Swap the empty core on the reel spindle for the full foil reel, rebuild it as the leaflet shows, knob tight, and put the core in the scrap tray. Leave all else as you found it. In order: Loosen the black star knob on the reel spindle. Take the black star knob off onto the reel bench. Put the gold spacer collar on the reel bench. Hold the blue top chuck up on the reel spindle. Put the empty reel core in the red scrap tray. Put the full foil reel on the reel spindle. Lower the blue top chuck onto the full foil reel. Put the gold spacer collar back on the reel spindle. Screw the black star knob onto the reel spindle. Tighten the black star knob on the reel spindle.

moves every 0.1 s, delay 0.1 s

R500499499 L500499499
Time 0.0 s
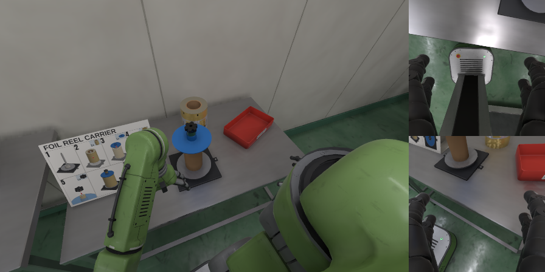C548 R580650335431555546559507580126t518426647i518574647m482574647r482426647e554612273 L467642313500600500588500548126t518574647i518426647m482426647r482574647e454608242

R500497499 L500498499
R499492499e500493500 L499492499e500493500
R499484499e500485500 L499485498e500485500
R500477498e500478500 L499477498e500478500
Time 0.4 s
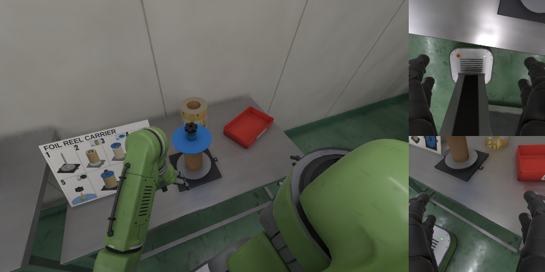C548 R580649336431555546559507580126t518426647i518574647m482574647r482426647e554613272 L467642313500600500588500548126t518574647i518426647m482426647r482574647e454608242

R500471498e500474500 L500472498e500476500
R500472498e500474500 L500472499e500476500
R500474499e500475500 L500474499e500477500
R499476499e500476500 L499476499e500477500
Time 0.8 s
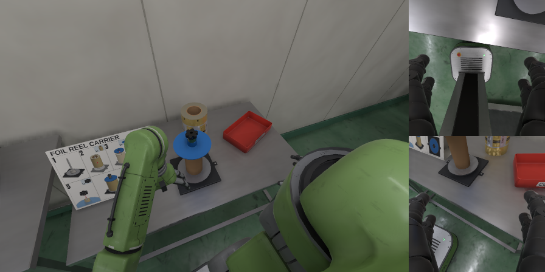C548 R580648335431555546559507580126t518426647i518574647m482574647r482426647e554613273 L467641313500600500588500548126t518574647i518426647m482426647r482574647e454608243

R499476499e500476500 L499476499e500477500
R499475499e500476500 L499475499e500477500
R500475499e501476500 L500475499e500477500
R500476499e501477500 L500476498e500477500
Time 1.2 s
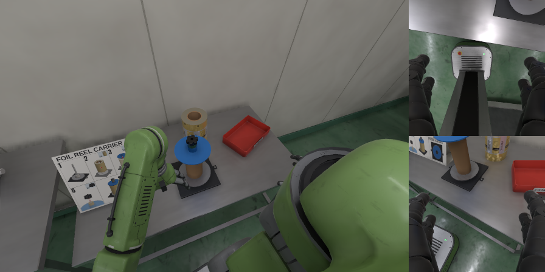C548 R580648335431555546559507580126t518426647i518574647m482574647r482426647e554611272 L467641313500600500588500548126t518574647i518426647m482426647r482574647e454607242

R500479498e500479500 L500479498e500478500
R499485498e500484500 L499485498e500484500
R499493499e500493500 L499493499e499492499
Le500498499
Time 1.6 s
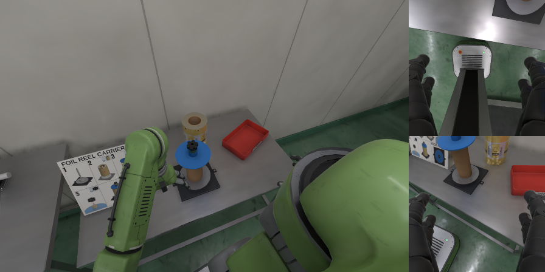C548 R580649335431555546559507580126t518426647i518574647m482574647r482426647e554612273 L467642313500600500588500548126t518574647i518426647m482426647r482574647e454607243

hold
hold
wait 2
B500496501
B499489503
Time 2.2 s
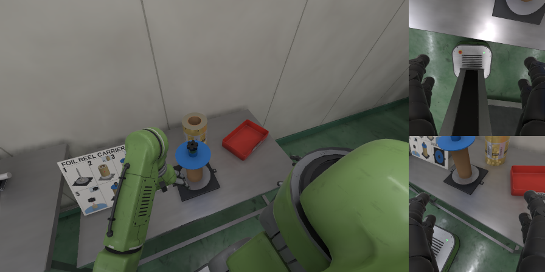C548 R580649336431555546559507580126t518426647i518574647m482574647r482426647e554612272 L467642313500600500588500548126t518574647i518426647m482426647r482574647e454607242

B499480506
R503501500 B499472509
B499465511
B498458512
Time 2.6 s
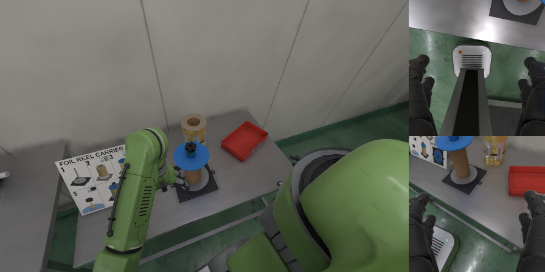C548 R581649336431556547559506580126t518426647i518574647m482574647r482426647e556612274 L468642314500600500588500548126t518574647i518426647m482426647r482574647e456607243

B498452514
B498447516
B498444517
B498441518
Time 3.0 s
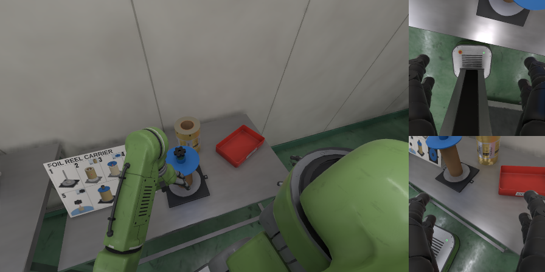C548 R580649336431555546559507580126t518426647i518574647m482574647r482426647e554612273 L467642313500600500588500548126t518574647i518426647m482426647r482574647e455607243

B498439518
B498439518
B498440518
B498442518
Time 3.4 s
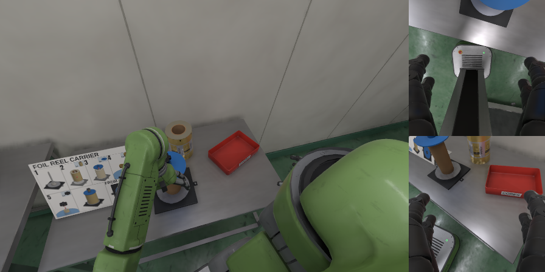C548 R580649336431555546559507580126t518426647i518574647m482574647r482426647e554612273 L467642313500600500588500548126t518574647i518426647m482426647r482574647e454607243

B498445516
B498450515
B499456513
B499462512
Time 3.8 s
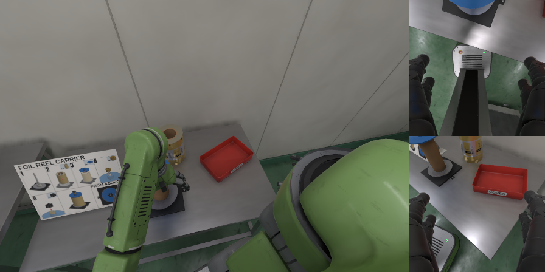C548 R579649335431555546559507580126t518426647i518574647m482574647r482426647e553612272 L466642313500600500588500548126t518574647i518426647m482426647r482574647e453607242

B499469509
B499476507
B499485505
B499493502
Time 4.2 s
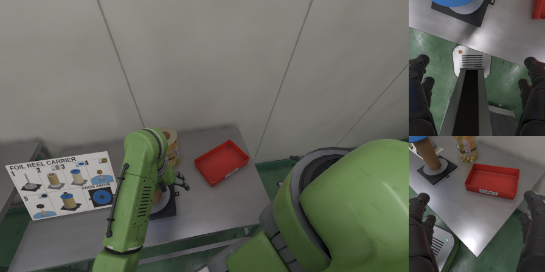C548 R579649335431555546559507580126t518426647i518574647m482574647r482426647e552612272 L466642313500600500588500548126t518574647i518426647m482426647r482574647e453607241

hold
hold
hold
hold
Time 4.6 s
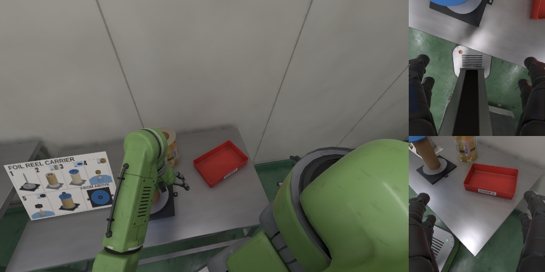C548 R579649335431555546559507580126t518426647i518574647m482574647r482426647e553612272 L466642313500600500588500548126t518574647i518426647m482426647r482574647e453607242

hold
hold
hold
hold
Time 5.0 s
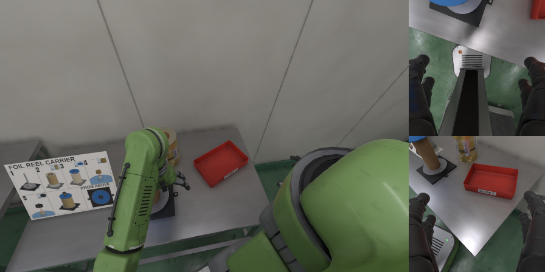C548 R580649335431555546559507580126t518426647i518574647m482574647r482426647e554612272 L467642313500600500588500548126t518574647i518426647m482426647r482574647e454607242

hold
R488498502505495494500t500505500i500495500m500495500r500505500 L490499505507501500500t500495500i500505500m500505500r500495500
R476498508511489488500t500510500i500490500m500490500r500510500 L480499513515502501500t500489500i500511500m500511500r500489500
R462498513518483481500t500511500i500489500m500489500r500511500 L467499521522504502500t500488500i500512500m500512500r500488500
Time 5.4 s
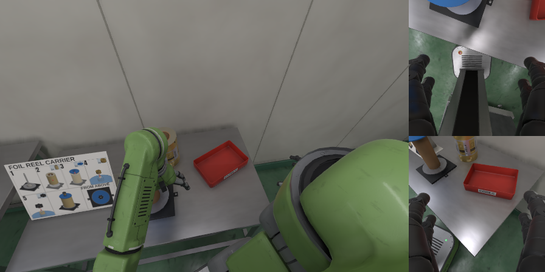C548 R580649336431556546559506581126t518426647i518573647m482573647r482427647e553613272 L467642313500600501588500548126t518574647i518426647m482426647r482574647e454608242

R452496517523479477500t500509500i500489500m500489500r500511500 L459498528525505502500t500491500i500511500m500511500r500489500
R446496518526476474500t500507500i500489500m500489500r500511500e481518492 L452497534519506503500t500494500i500511500m500511500r500489500e489519502
R444496519527475473500t500505500i500489500m500489500r500511500 L449497538510505503500t500495500i500511500m500511500r500489500
R444496519527474472500t500505500i500489500m500489500r500511500 L452497538498505503500t500495500i500511500m500511500r500489500
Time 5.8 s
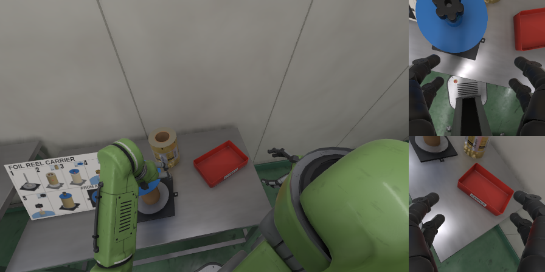C548 R561648343437564545527464589100t518441647i518558647m482558647r482442647e541622268 L450641326499595532591488539100t518559647i518443647m482443647r482557647e450621240

R444496520526473472500t500506500i500489500m500489500r500511500 L457497536490505502500t500493500i500511500m500511500r500489500
R445496521523472472500t500508500i500489500m500489500r500511500 L466496528487504502500t500492500i500509500m500509500r500491500
R445497521522471472500t500509500i500489500m500489500r500511500 L476497519489503502500t500491500i500505500m500505500r500495500
R445496519522470472500t500509500i500496500m500496500r500504500 L488497508t500491500i500503500m500503500r500497500
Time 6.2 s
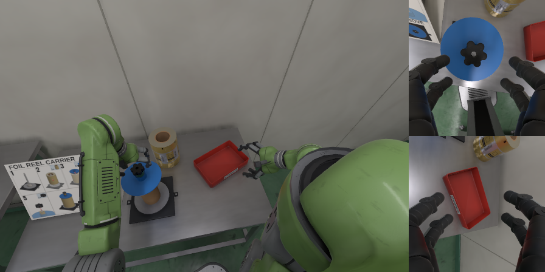C548 R539647351447571547474435571079t518449647i518544647m482544647r482456647e535630260 L433640341498597523594494534079t518551647i518456647m482456647r482544647e444612257

R445495518522469472500t500509500i500495500m500495500r500505500 Lt500502500i500503500m500503500r500497500
R445494518520469472500t500508500 L500498497500500500500t500499500i500510499m500510499r500490499
R444495519518469472500t500500499i500495499m500495499r500505499 Lt500499500i500501500m500501500r500499500
R443496521517468471500t500503499i500491498m500491498r500509498 Lt500496500i500498500m500498500r500502500
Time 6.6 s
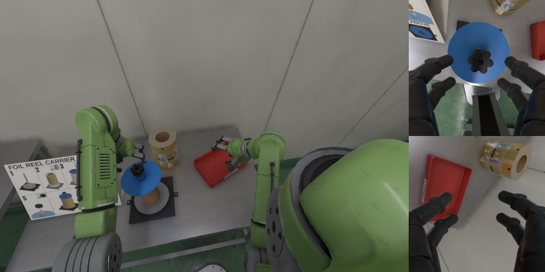C548 R516646359457577548425440530061t518460647i518537647m482537647r482463647e537635262 L430640343497598517594497533069t518547647i518461647m482461647r482539647e443608261

R444497521515467471500t500501500i500499500m500499500r500501500 Lt500500499i500496500m500496500r500504500
R446496520514468472500t500506500i500496500m500496500r500504500 Lt500497500
R449496518513470474500t500503500i500504501m500504501r500496501 Li500499500m500499500r500501500
R459496513511476479500
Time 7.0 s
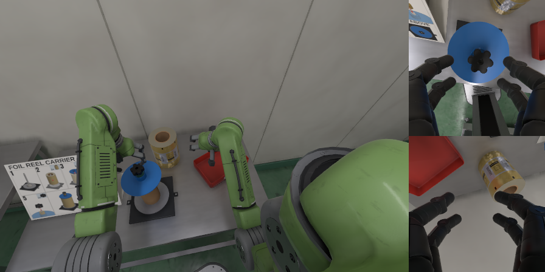C548 R497645367467581548406470486054t518462646i518532646m482532646r482468646e533635276 L430640343498599517594497533068t518544647i518460647m482460647r482540647e443608262

R471496508508483485500 Lt500499500
R485498503504491492500i500502500m500502500r500498500
hold
hold
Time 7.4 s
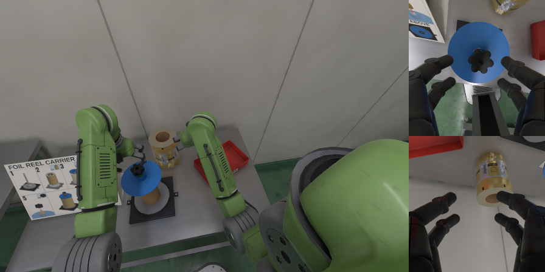C548 R482644372475583550411500455054t518465646i518535647m482535647r482465647e527634283 L430640343498599517594497533065t518541647i518459647m482459647r482541647e443608261

R501499500
hold
hold
L500499498
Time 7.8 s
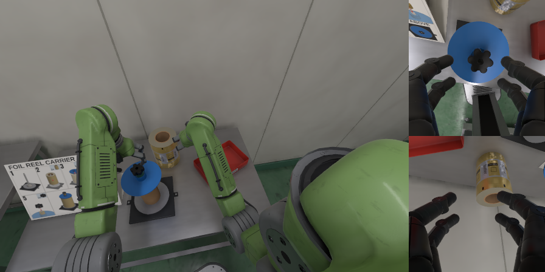C548 R482644373475583550411500454055t518465646i518536647m482536647r482464647e527634284 L430640343498598517594497533065t518541647i518459647m482459647r482541647e443608261

L500499497
hold
hold
hold
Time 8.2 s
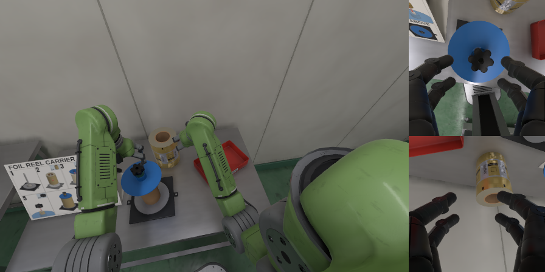C548 R482644373475583550411500454055t518465646i518536647m482536647r482464647e527634283 L430640342498599517594497533065t518541647i518459647m482459647r482541647e443608261

L501506501497503500500t500497500i500503500m500503500r500497500
L503514503493507500500t500496500i500506500m500506500r500494500
L505520505490510499500t500487498i500519497m500519497r500481497
L505522505489511499500t500496500i500503500m500503500r500497500
L504521503492508499500t500497500i500504500m500504500r500496500
